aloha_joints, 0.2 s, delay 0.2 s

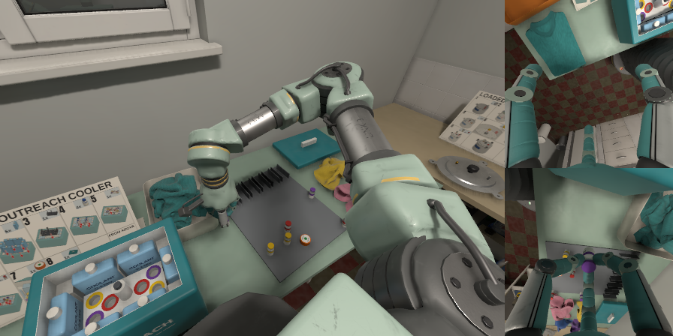R joints 102 44 -113 123 -121 91 -104, 421 -210 243, 4 -6 -100, 91 -41 7, 15, tips 0 -16 146, 14 7 146, -14 8 146. L joints -14 133 16 85 -85 111 -119, 412 465 541, 0 0 -100, 0 -100 0, 142, tips 0 82 147, 71 -41 147, -71 -41 147. Torso joints 487. Base. Head -38 41. Camera 92 -51 731, 59 -46 -66, -62 -79 0
[-0.241, 2.318, 0.285, 1.489, -1.482, 1.944, -2.073, 1.00, 0.000, 0.082, 0.147, 0.071, -0.041, 0.147, -0.071, -0.041, 0.147, 1.783, 0.762, -1.971, 2.148, -2.110, 1.584, -1.814, 0.11, 0.000, -0.016, 0.146, 0.014, 0.007, 0.146, -0.014, 0.008, 0.146, 0.487, 0.000, 0.000, 0.000, -0.665, 0.720]

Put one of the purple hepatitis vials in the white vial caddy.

[-0.240, 2.318, 0.285, 1.490, -1.482, 1.945, -2.073, 1.00, 0.000, 0.082, 0.147, 0.071, -0.041, 0.147, -0.071, -0.041, 0.147, 1.816, 0.435, -1.892, 1.998, -1.999, 1.617, -1.947, 0.00, 0.000, -0.008, 0.142, 0.003, 0.002, 0.141, -0.004, 0.003, 0.141, 0.487, 0.000, 0.000, 0.000, -0.662, 0.720]
